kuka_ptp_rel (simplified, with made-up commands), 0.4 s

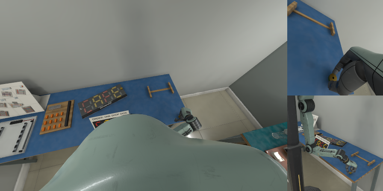R joints 77 -1 105 26 -78 -45, 280 -413 25, 0 0 -100, 85 -53 0, 10, tips 19 35 149, 21 76 150, 8 53 77, -13 50 69. Torso joints 698. Base. Camera 95 -18 863, 50 -14 -86, -26 -96 0

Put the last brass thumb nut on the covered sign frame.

PTP_REL {A1 -0.01, A2 0.13, A3 0.96, A4 -0.11, A5 -0.98, A6 0.50}
GRIP(0.0)
SET_middle({middle_x 0.0, middle_y 1.0, middle_z -1.1})
SET_ring({ring_x 0.0, ring_y 1.9, ring_z -0.6})
